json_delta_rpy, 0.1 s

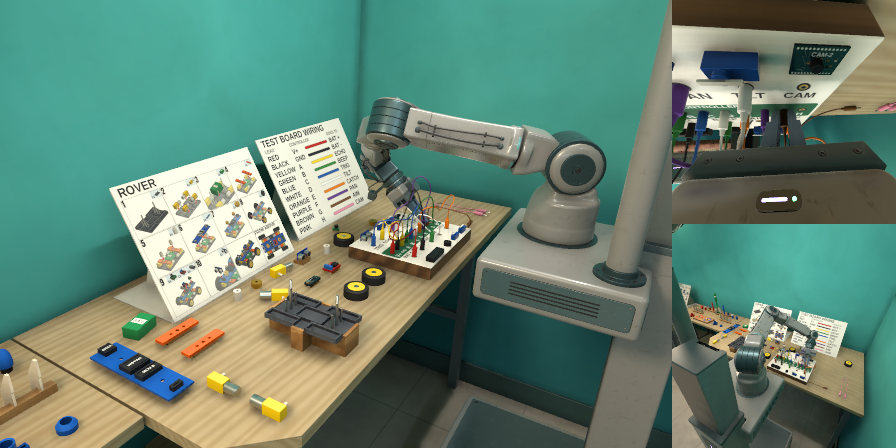R 433 -172 55, -69 -11 -72, 15 -99 0, 10. Base. Camera -73 1168 609, 47 -80 -38, -85 -52 2

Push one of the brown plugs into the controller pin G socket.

{"arm": {"grip": 0.18}}
